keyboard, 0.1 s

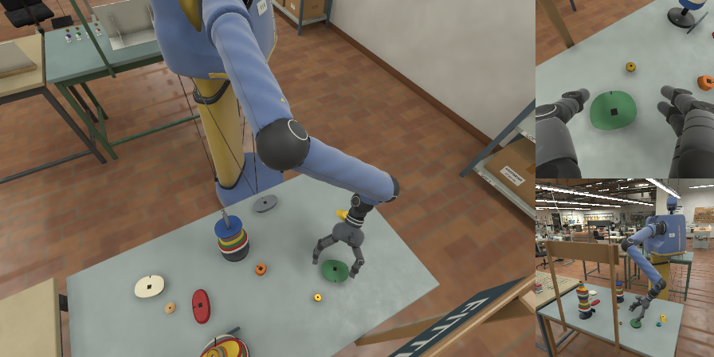R 236 986 295, -30 75 -58, -92 -8 37, 117, tips 0 -71 177, 15 70 178, -15 69 178. Base. Camera 1076, -1 82 57, 100 1 0

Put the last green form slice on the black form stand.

> d4 f9 w1 B 0 0 -0.1
